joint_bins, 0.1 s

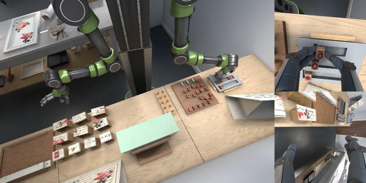R joints 70 -15 125 0 -100 0, 217 -594 1083, 26 -72 -65, 22 -61 76, 126, tips 0 -75 146, 12 74 147, -12 74 147. L joints 77 2 83 -24 -53 -150, 128 653 900, -11 -6 -99, -18 98 -4, 18, tips 0 18 145, 12 -17 146, -12 -17 146. Torso joints 828. Base. Camera 611 -22 1799, -46 -2 -89, 15 98 -10

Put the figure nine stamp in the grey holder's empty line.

128 128 128 128 128 128 255 128 128 128 128 128 128 128 128 128 131 127 129 133 131 126 5 128 128 128 128 128 128 128 128 128 128 128 128 128
